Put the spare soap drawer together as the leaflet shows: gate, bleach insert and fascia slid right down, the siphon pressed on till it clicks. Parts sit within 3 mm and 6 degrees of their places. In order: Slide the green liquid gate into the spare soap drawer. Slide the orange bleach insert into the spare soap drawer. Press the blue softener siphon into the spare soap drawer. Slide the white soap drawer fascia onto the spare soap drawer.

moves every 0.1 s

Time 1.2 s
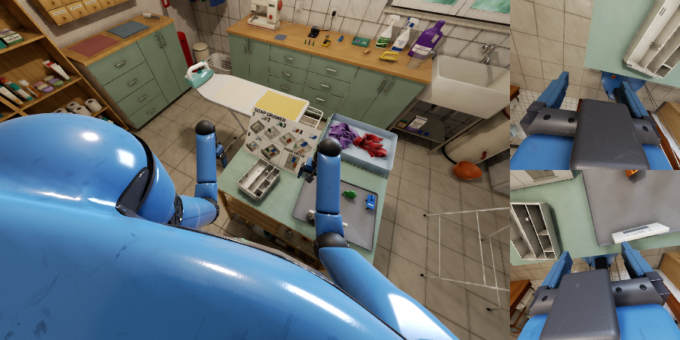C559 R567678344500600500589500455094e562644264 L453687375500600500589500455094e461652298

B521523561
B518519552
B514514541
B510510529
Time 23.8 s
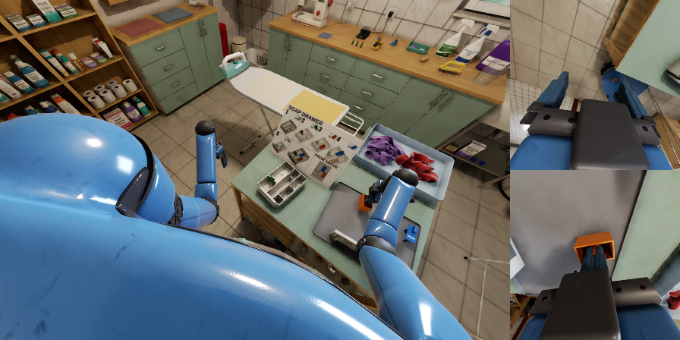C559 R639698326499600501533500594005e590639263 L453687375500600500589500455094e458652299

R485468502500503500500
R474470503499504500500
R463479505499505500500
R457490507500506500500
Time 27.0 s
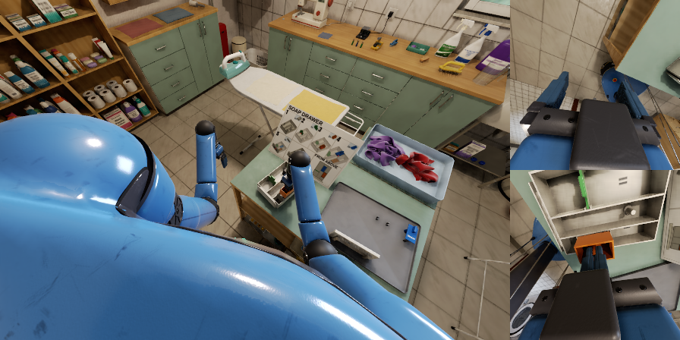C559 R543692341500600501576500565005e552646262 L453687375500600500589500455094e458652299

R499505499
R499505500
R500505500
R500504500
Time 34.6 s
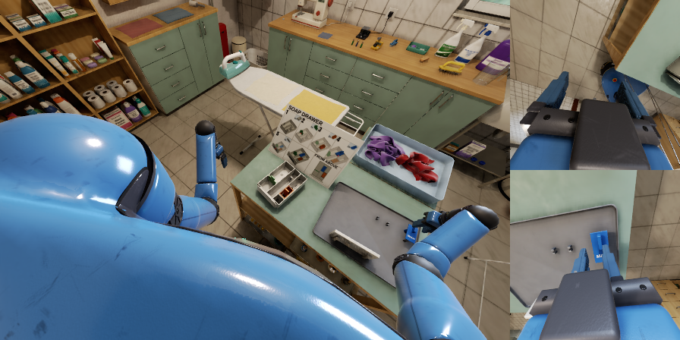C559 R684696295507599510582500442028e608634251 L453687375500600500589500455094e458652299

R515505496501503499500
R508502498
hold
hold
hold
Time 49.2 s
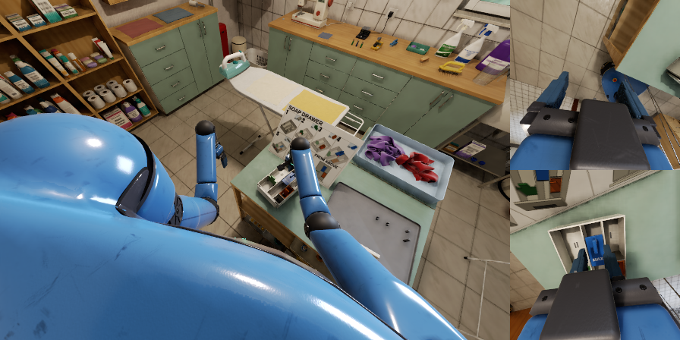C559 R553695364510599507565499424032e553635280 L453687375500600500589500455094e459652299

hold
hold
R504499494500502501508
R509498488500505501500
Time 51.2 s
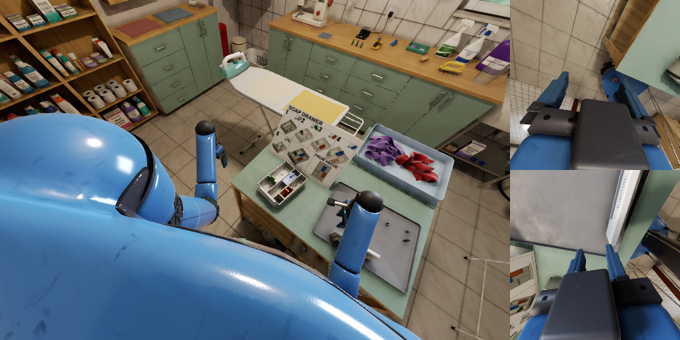C559 R598692298503600499473500404040e561655232 L453687375500600500589500455094e458652299

R527502461500517501500
R527503462500517501500
R523503467500515501500
R519503473500512500500
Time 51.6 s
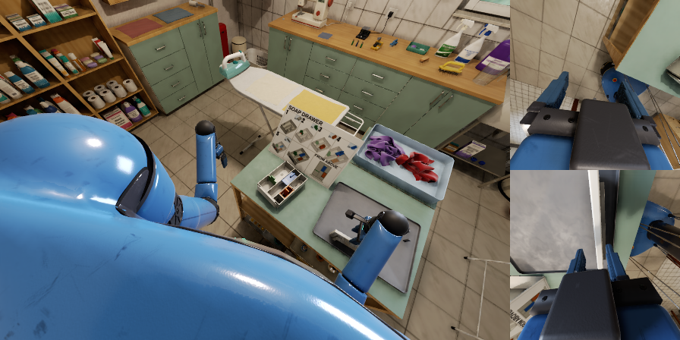C559 R608693283500600500451500413040e558656225 L453687375500600500589500455094e458652299

R514504480500508500500
R510504487500505500500
R506502493
hold
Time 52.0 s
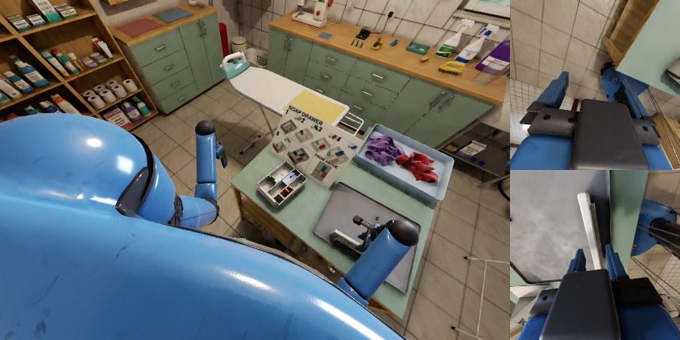C559 R612695278500600500445500416040e557656223 L453687375500600500589500455094e459652299

hold
hold
hold
R500502501500501500494
R500505502
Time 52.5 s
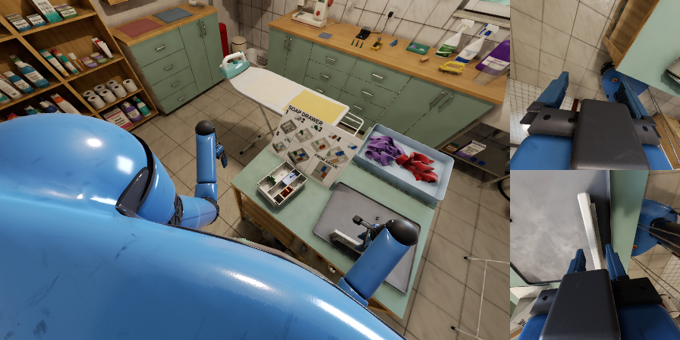C559 R612695278500600500445500417040e557656223 L453687375500600500589500455094e459652299

R499508502
R499510502
R500511501
R500511501
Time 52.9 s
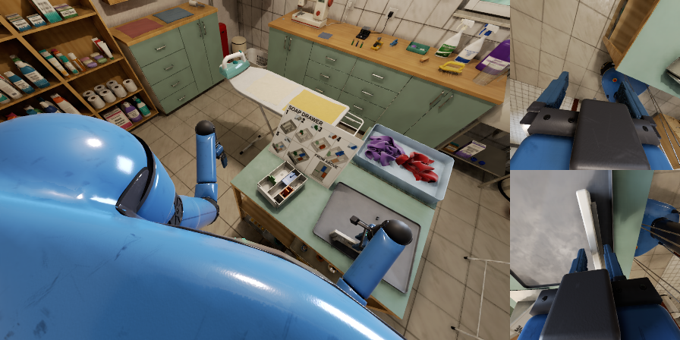C559 R612700279500600500445500417034e557656223 L453687375500600500589500455094e459652299

R500509501
R499506500
R500503500
hold
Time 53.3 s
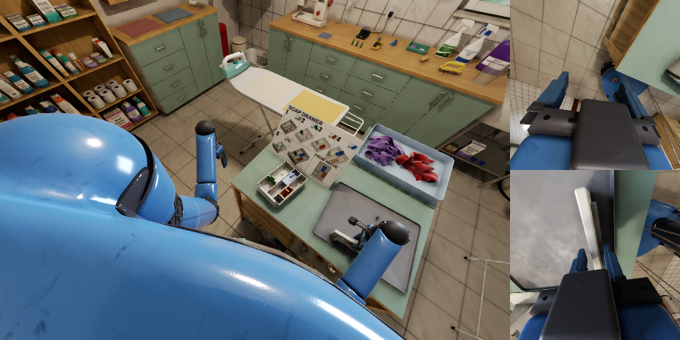C559 R612702279500600500445500417034e557656222 L453687375500600500589500455094e459652299

hold
R500499500500500500466
hold
hold
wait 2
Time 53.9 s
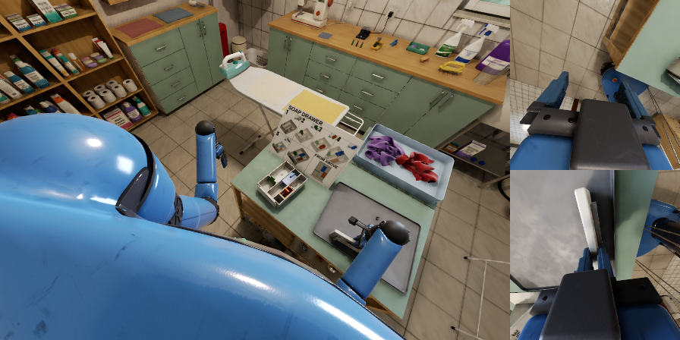C559 R612702279500600500445500417014e557656222 L453687375500600500589500455094e459652299

hold
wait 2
R500498499 L500497500
R500491499e500491500 L500491500e500491500
R500482500e500482500 L500483500e500482500
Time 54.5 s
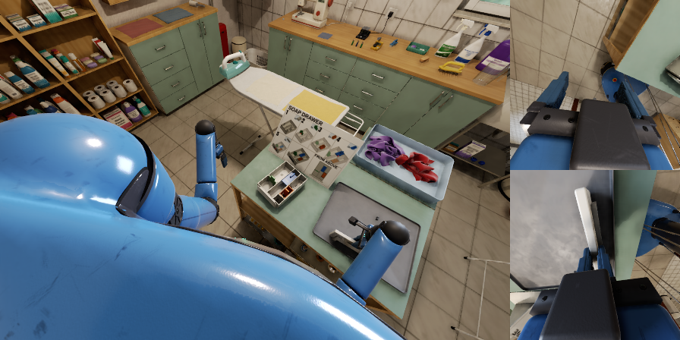C559 R612702279500600500445500417014e557656222 L453687375500600500589500455094e458652299

R500478500e501478501 L500478500e500478500
R499479500e501479501 L499479499e500479500
R500482500e500481500 L500483499e500482499
R500490500e500489500 L500491500e500489499
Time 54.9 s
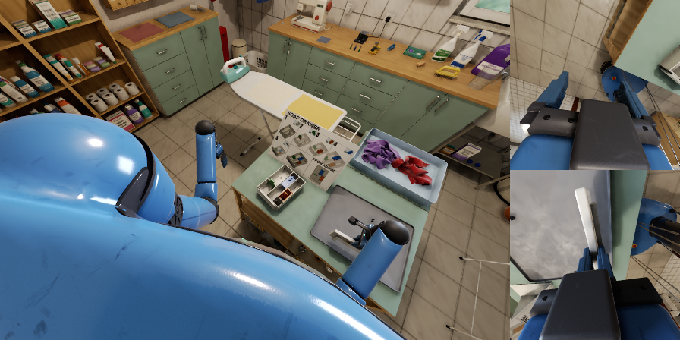C559 R612702279500600500445500417014e557656222 L453687375500600500589500455094e459652299

hold
hold
hold
hold
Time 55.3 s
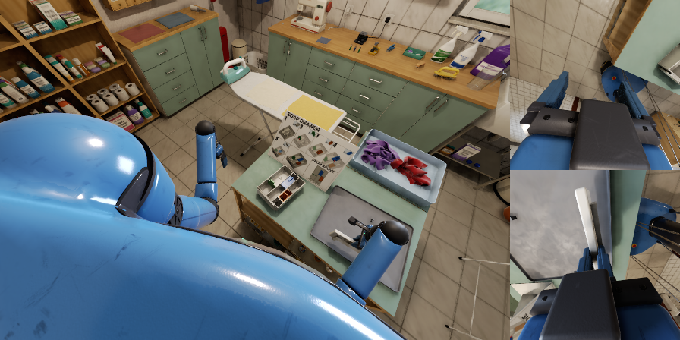C559 R612702279500600500445500417014e557656222 L453687375500600500589500455094e458652299

R498498500500498500500
R497496501500495500500
R495495503500491500500
R493494504500488500500
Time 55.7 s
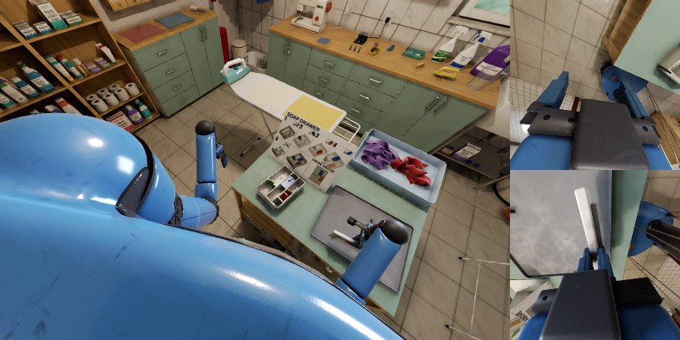C559 R611701280500600500451500413014e557656222 L453687375500600500589500455094e458652299

R491493504500485500500
R490492504500483500500
R489491505500483500500
R489492505500482501500
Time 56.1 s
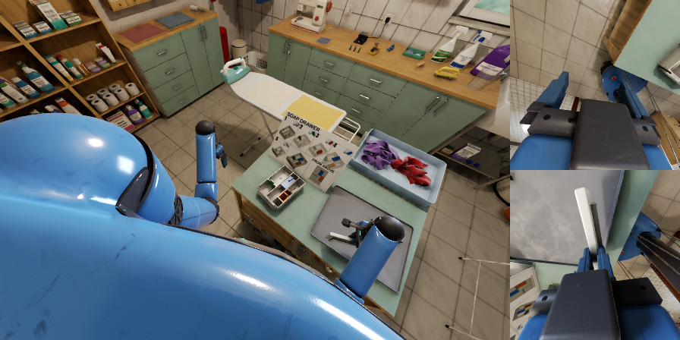C559 R606698282501600500474500403014e556656221 L453687375500600500589500455094e458652299

R489492505500482501500
R489492506500482500500
R488493506500482500500
R487493505500482500500
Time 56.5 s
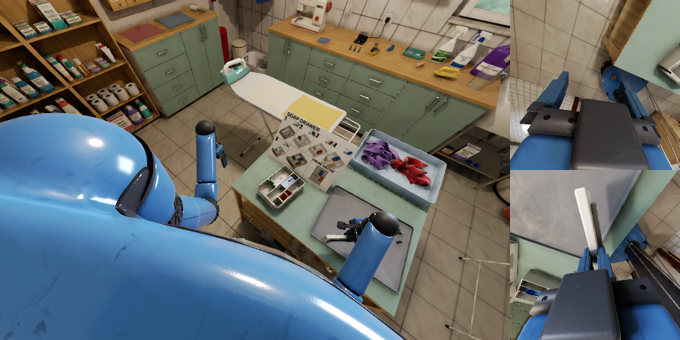C559 R601695284500600500502500400014e556656221 L453687375500600500589500455094e458652299

R487494505500482500500
R486495506500482500500
R485496507500482501500
R485496507500482501500
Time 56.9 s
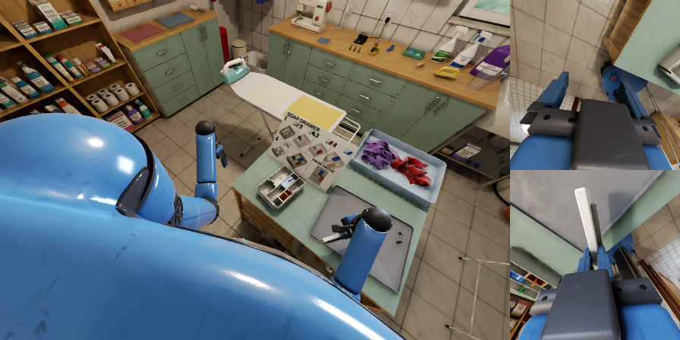C559 R595693287500600500529500404014e556656221 L453687375500600500589500455094e458652299

R485496507500482500500
R484497507500482500500
R482498507500482500500
R482498508500483500500
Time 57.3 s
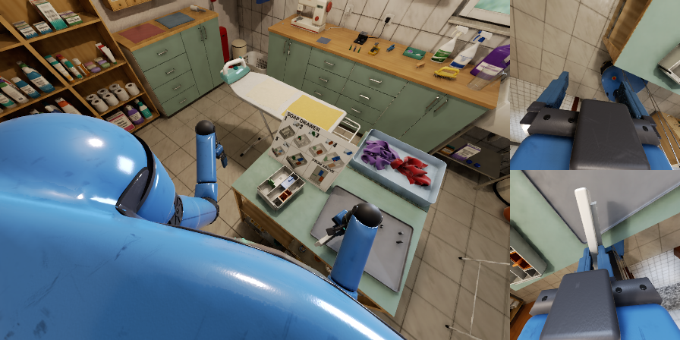C559 R588692291500600499555499416014e556656221 L453687375500600500589500455094e458652299

R482499508500482501500
R481499509500482501500
R481499509501482500500
R481500509501482500500
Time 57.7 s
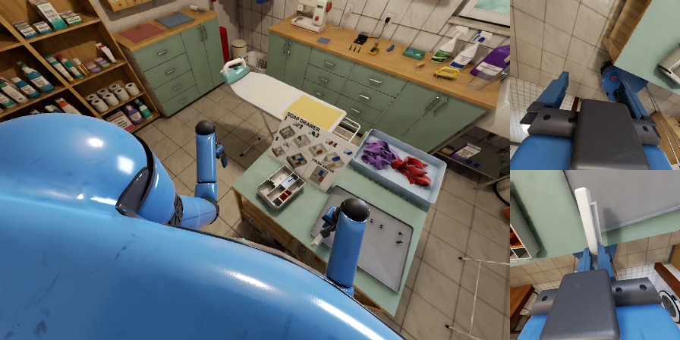C559 R579691295500600500575499434014e556656221 L453687375500600500589500455094e458652299

R481500508500482501500
R481499509500482501500
R482499508500482500500
R482499508500482500500
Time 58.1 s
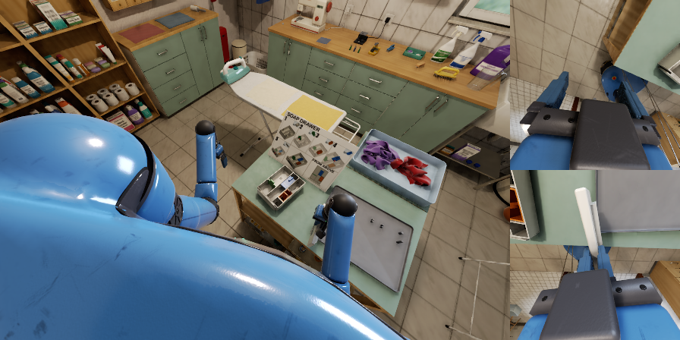C559 R571691298500600500591500458014e557656223 L453687375500600500589500455094e458652299

R481499508500482500500
R481500508500482500500
R482500508500482501500
R482500508500482501500
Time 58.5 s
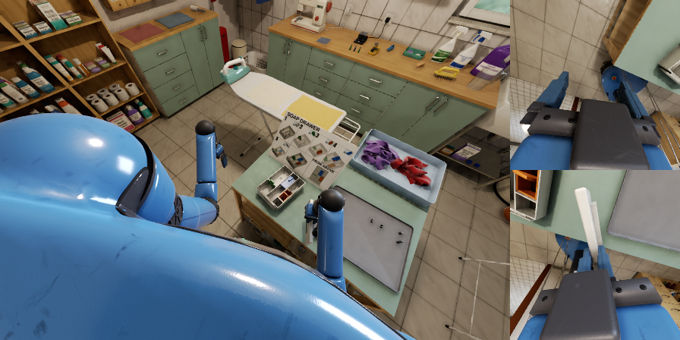C559 R563691302500600500599500484014e557656226 L453687375500600500589500455094e459652299

R481499508500482500500
R480499508500482500500
R479499510500482501500
R478500511501483501500
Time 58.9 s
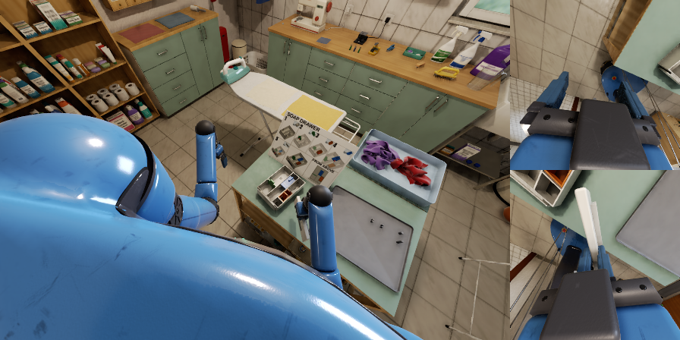C559 R554691306500600499599500512014e556656230 L453687375500600500589500455094e458652299

R477500513501482500500
R475500516500482500500
R471500520500483500500
R467500523500483500500
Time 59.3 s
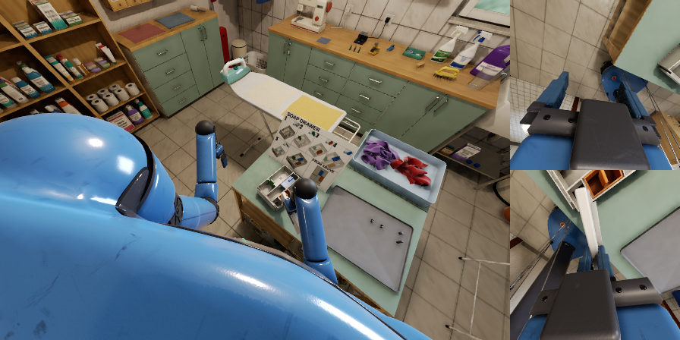C559 R542692313500600500592500538014e554655237 L453687375500600500589500455094e458652299

R466501526500484501500
R465501529500486501500
R466503530501487500500
R467506529501489500500
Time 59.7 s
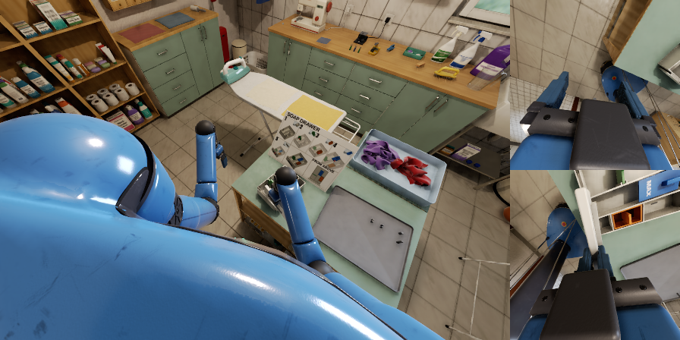C559 R527693325500600500581500558014e549651250 L453687375500600500589500455094e459652299

R472509525500492501500
R478510520500495501500
R485509515501497500500
R491507510
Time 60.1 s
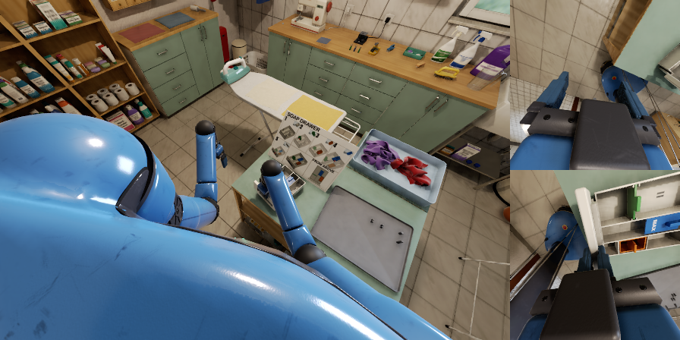C559 R517697334500600500576500565014e544647259 L453687375500600500589500455094e459652299

R495503505
R498500501500500501500
hold
hold
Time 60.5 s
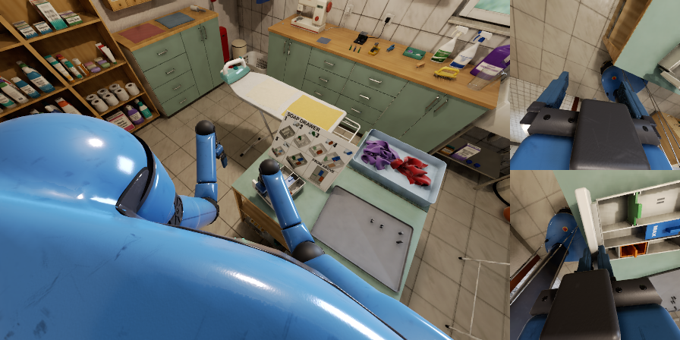C559 R516698336499600500576501565014e543646261 L453687375500600500589500455094e459652299

R501501500
R500502500500499500500
R500502500
R500503500
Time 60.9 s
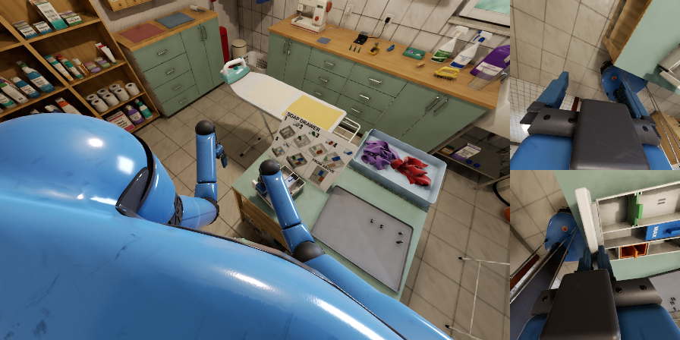C559 R516699336499600500575501566014e543646261 L453687375500600500589500455094e459652299

R500504500
R500504499
R500504499
R500504499
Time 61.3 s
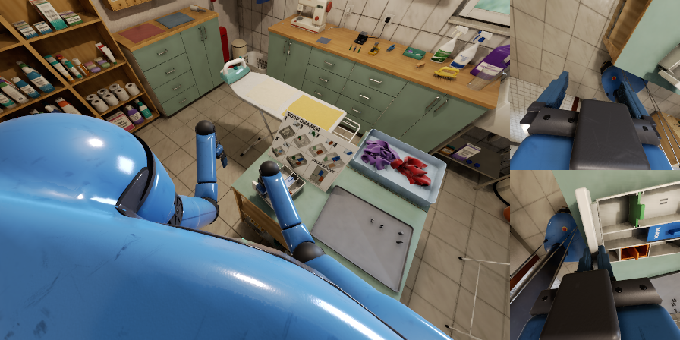C559 R516701336499600500575501566014e543646260 L453687375500600500589500455094e459652299

R500503500
R500503500
hold
hold
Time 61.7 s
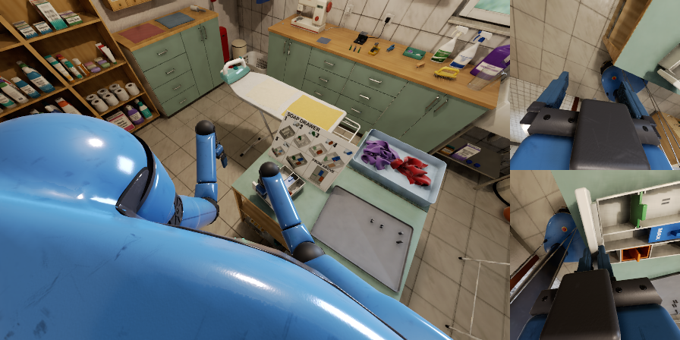C559 R516703336499600500575501566014e543646260 L453687375500600500589500455094e458652299

hold
R500501500
R500503500
R500505499
R500506499
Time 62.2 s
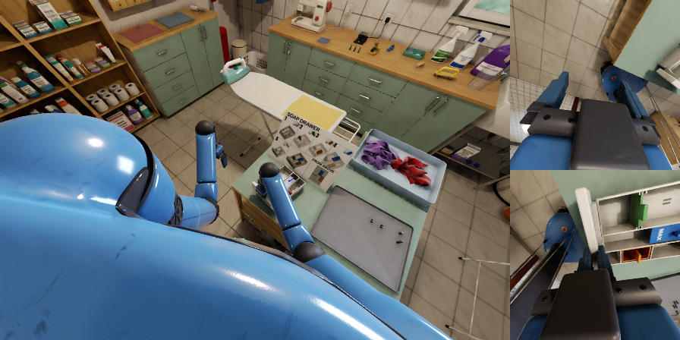C559 R516704336499600500575501566014e543646260 L453687375500600500589500455094e459652299

R500507500
R500508500
R500508500
R500509500
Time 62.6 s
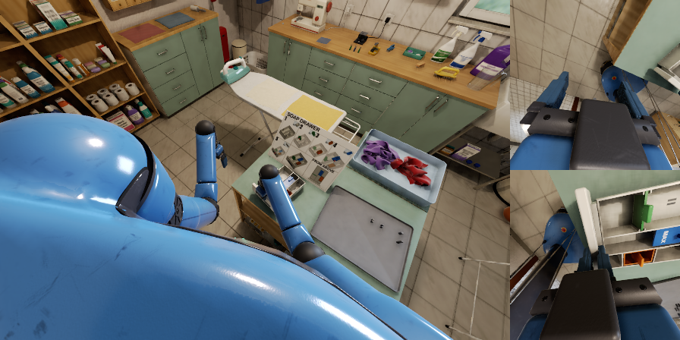C559 R516708336499600500575501566014e543646260 L453687375500600500589500455094e459652299

R500508500
R500508500
R500508499
R501507499
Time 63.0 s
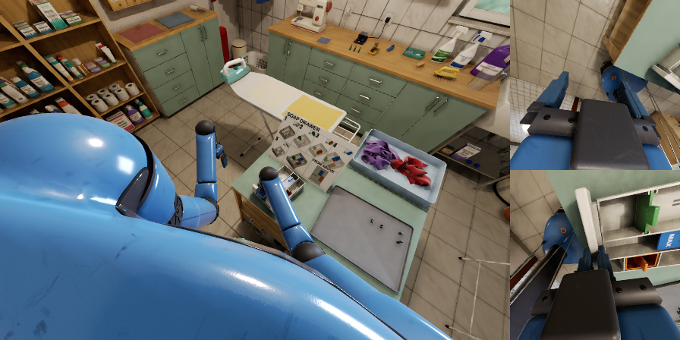C559 R516712336499600500575501566014e543646261 L453687375500600500589500455094e458652299

R501506500
R500505500
R500504500
R500505500
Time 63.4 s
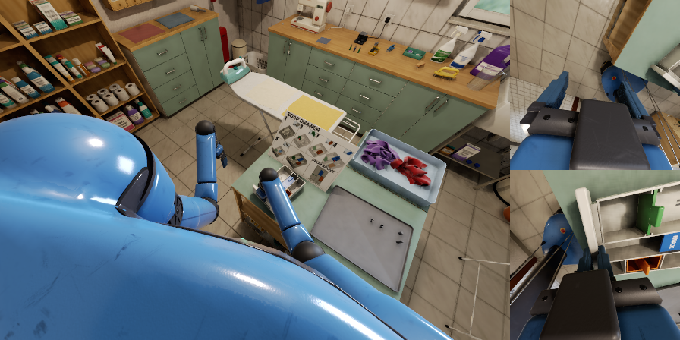C559 R516714336499600500575501566014e543646261 L453687375500600500589500455094e459652299

L500500500
R500505500500500500500
hold
hold
R501505500500500500526
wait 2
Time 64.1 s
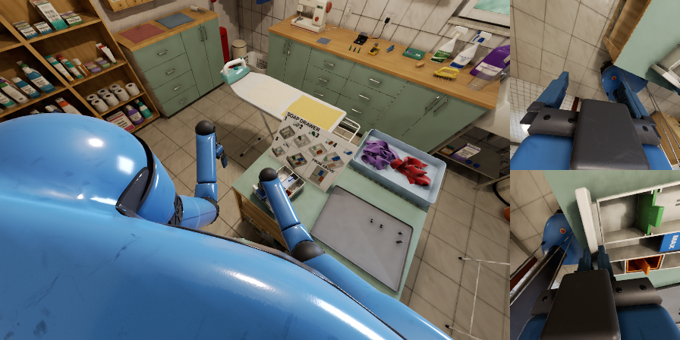C559 R516714336500600500575500566014e543646262 L453687375500600500589500455094e459652299

hold
hold
R500503500
hold
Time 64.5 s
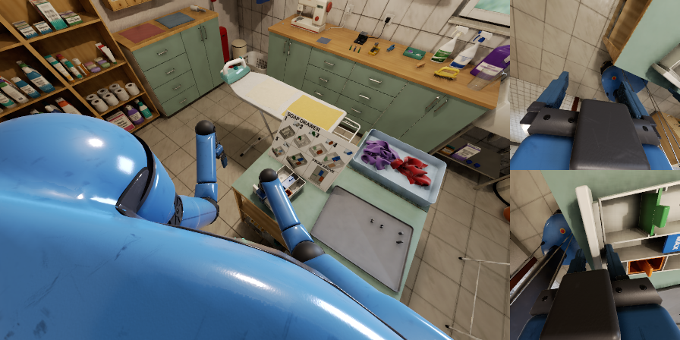C559 R516715336500600500575500566040e543646261 L453687375500600500589500455094e459652299

hold
R500495499
R500490499
R500483500
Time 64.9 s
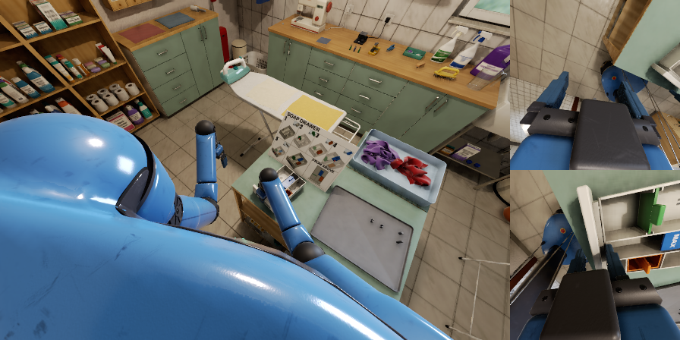C559 R516713336500600500575500566040e543646261 L453687375500600500589500455094e458652299

R500476500
R502469499500500500515
R505464495
R513467488500500500533
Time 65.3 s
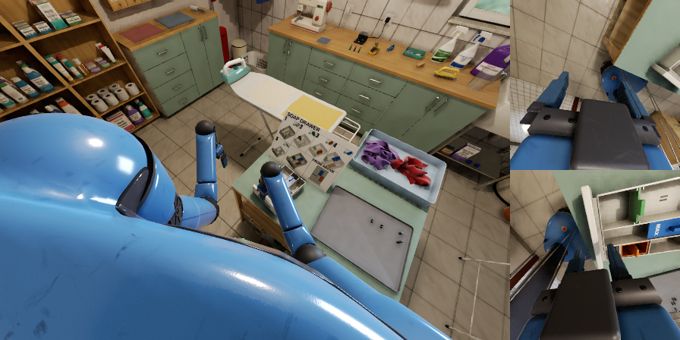C559 R518698334499600501575500566052e544647259 L453687375500600500589500455094e459652299

R523476480
R530485476499500499531
R533493473
R534498472500500500507
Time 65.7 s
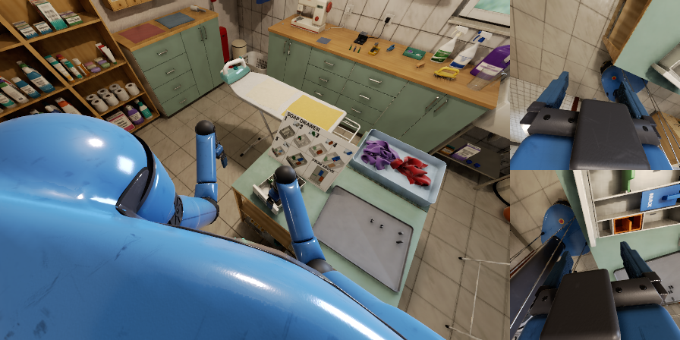C559 R531693324500600500575500566094e549651250 L453687375500600500589500455094e458652299

R534499472
R531499475
R526500478
R520500483
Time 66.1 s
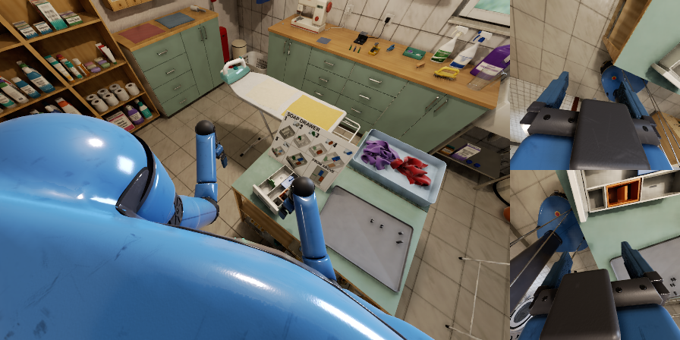C559 R543692313499600501575500566094e554655238 L453687375500600500589500455094e458652299

R515500488
R510500493
hold
R501500499
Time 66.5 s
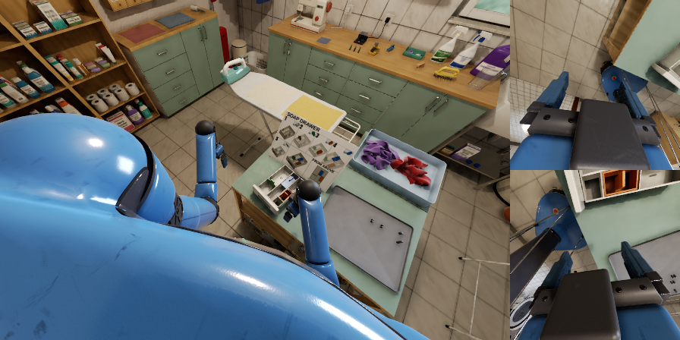C559 R547692311500600501575500566094e555655234 L453687375500600500589500455094e458652299

hold
hold
hold
hold
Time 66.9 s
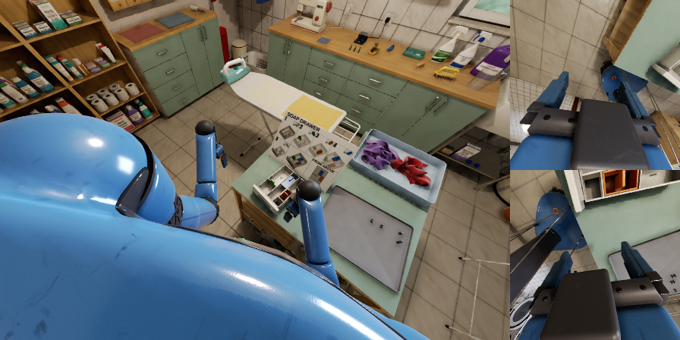C559 R547692311500600500575500566094e555655234 L453687375500600500589500455094e459652299

hold
hold
